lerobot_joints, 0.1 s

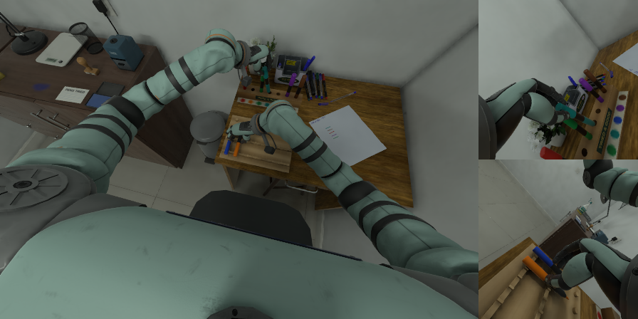R joints 40 13 -44 98 77 -81 -7, 384 97 55, 0 15 -99, 2 99 15, 24, tips 12 21 104, 18 58 105, 4 57 105. L joints 54 37 -40 97 56 -58 38, 599 49 176, 28 -24 -93, -75 55 -36, 10, tips 13 -29 105, 20 -52 106, 5 -52 106. Torso joints 230. Base. Camera 126 15 577, 33 11 -94, 22 -97 -3
{"right_j1.pos": 39.6, "right_j2.pos": 12.5, "right_j3.pos": -44.0, "right_j4.pos": 98.1, "right_j5.pos": 76.9, "right_j6.pos": -80.5, "right_j7.pos": -6.6, "right_grip.pos": 30, "right_thumb_x.pos": 12.5, "right_thumb_y.pos": 21.0, "right_thumb_z.pos": 104.5, "right_index_x.pos": 17.7, "right_index_y.pos": 57.8, "right_index_z.pos": 105.2, "right_middle_x.pos": 3.7, "right_middle_y.pos": 57.4, "right_middle_z.pos": 105.0, "left_j1.pos": 54.3, "left_j2.pos": 37.4, "left_j3.pos": -40.3, "left_j4.pos": 97.3, "left_j5.pos": 55.8, "left_j6.pos": -57.6, "left_j7.pos": 38.3, "left_grip.pos": 13, "left_thumb_x.pos": 13.1, "left_thumb_y.pos": -28.9, "left_thumb_z.pos": 105.0, "left_index_x.pos": 20.5, "left_index_y.pos": -51.7, "left_index_z.pos": 105.8, "left_middle_x.pos": 5.1, "left_middle_y.pos": -51.5, "left_middle_z.pos": 105.9, "t1.pos": 229.8, "forward.pos": 0.0, "left.pos": 0.0, "turn_left.pos": 0.0}

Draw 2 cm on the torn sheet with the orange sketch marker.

{"right_j1.pos": 39.5, "right_j2.pos": 12.6, "right_j3.pos": -44.0, "right_j4.pos": 98.0, "right_j5.pos": 76.9, "right_j6.pos": -80.3, "right_j7.pos": -6.9, "right_grip.pos": 30, "right_thumb_x.pos": 12.5, "right_thumb_y.pos": 21.1, "right_thumb_z.pos": 104.5, "right_index_x.pos": 17.7, "right_index_y.pos": 57.8, "right_index_z.pos": 105.2, "right_middle_x.pos": 3.7, "right_middle_y.pos": 57.5, "right_middle_z.pos": 105.0, "left_j1.pos": 54.3, "left_j2.pos": 37.2, "left_j3.pos": -40.4, "left_j4.pos": 97.4, "left_j5.pos": 55.7, "left_j6.pos": -57.8, "left_j7.pos": 38.5, "left_grip.pos": 0, "left_thumb_x.pos": 12.8, "left_thumb_y.pos": -34.7, "left_thumb_z.pos": 103.6, "left_index_x.pos": 19.6, "left_index_y.pos": -48.6, "left_index_z.pos": 104.7, "left_middle_x.pos": 5.1, "left_middle_y.pos": -47.8, "left_middle_z.pos": 104.6, "t1.pos": 229.8, "forward.pos": -0.2, "left.pos": 0.2, "turn_left.pos": 0.0}
